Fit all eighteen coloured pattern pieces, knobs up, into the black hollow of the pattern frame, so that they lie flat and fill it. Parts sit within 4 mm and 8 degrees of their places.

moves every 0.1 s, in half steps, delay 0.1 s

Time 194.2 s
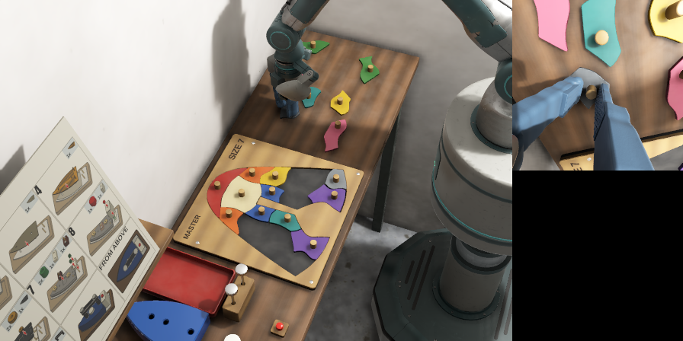C551 R511835562503600496559495420022e561693545

hold
hold
R503500500500502500488
hold
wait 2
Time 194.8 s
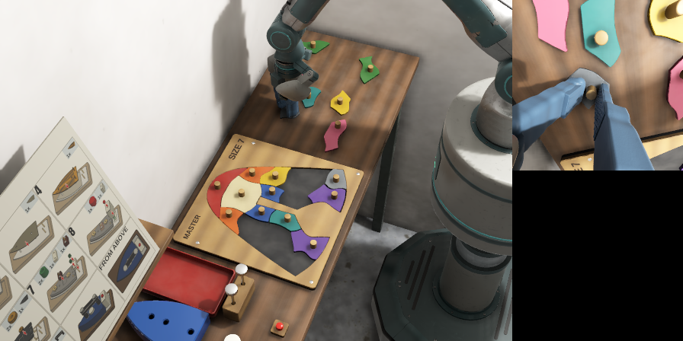C551 R511835562503600496559495419015e561693545

R503502500500500500495
hold
hold
R503500497
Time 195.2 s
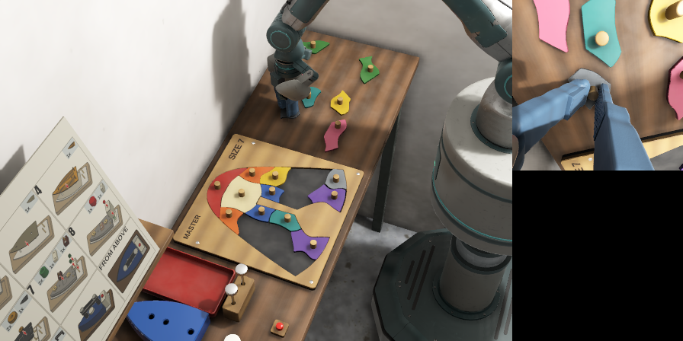C551 R511835562503600496559495419013e561693545

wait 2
R503496500
R503492500
R503482500
R500474500500500500505
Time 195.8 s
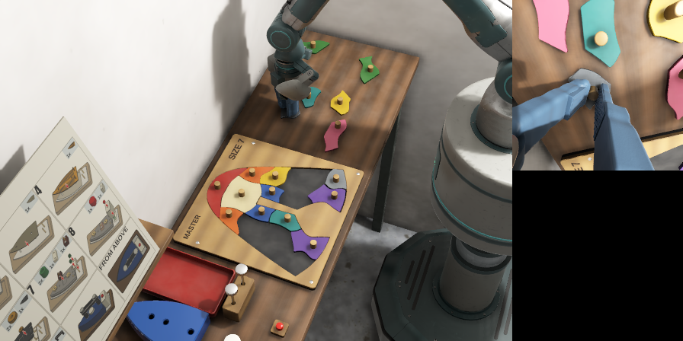C551 R511834562503600496559495419013e562692545

R500468500
R501468499500498500500
R501472493500494500500
R498480484501490499500
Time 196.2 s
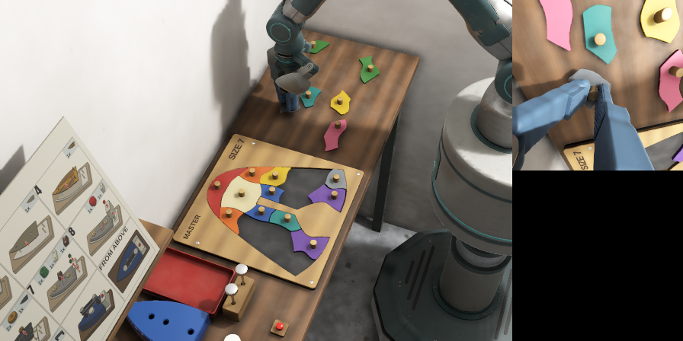C551 R511828562503600496559495420013e565689544

R496490473501484499500
R494496463500476500500
R493496453501470501500
R491496446501466501500
